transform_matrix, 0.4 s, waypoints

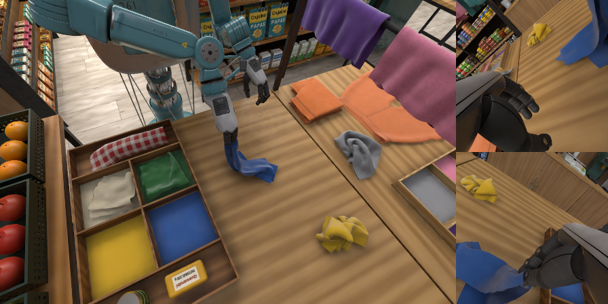R 588 81 912, 3 14 -99, 97 -24 0, 0, tips 15 41 126, 22 49 125, 4 47 126. L 422 262 853, 8 3 -100, -94 -31 -9, 36, tips 15 -21 124, 21 -72 125, 4 -72 125. Base. Camera 882 -92 1379, -46 27 -85, 44 90 4
right matrix: 0.237 0.971 0.032 0.588 0.961 -0.239 0.138 0.081 0.142 -0.001 -0.990 0.912; gripper: 0.000; thumb: 0.015 0.041 0.126; index: 0.022 0.049 0.125; middle: 0.004 0.047 0.126
left matrix: 0.316 -0.945 0.084 0.422 -0.949 -0.315 0.028 0.262 0.000 -0.089 -0.996 0.853; gripper: 0.036; thumb: 0.015 -0.021 0.124; index: 0.021 -0.072 0.125; middle: 0.004 -0.072 0.125
base: 0.000 0.000 0.000

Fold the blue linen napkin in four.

right matrix: 0.211 0.977 0.036 0.591 0.967 -0.214 0.139 0.095 0.143 0.006 -0.990 0.913; thumb: 0.018 0.072 0.112; index: 0.018 0.029 0.116; middle: 0.005 0.037 0.120
left matrix: 0.336 -0.938 0.084 0.421 -0.942 -0.335 0.030 0.273 0.000 -0.089 -0.996 0.853; thumb: 0.016 -0.021 0.124
base: -0.003 -0.001 -0.022
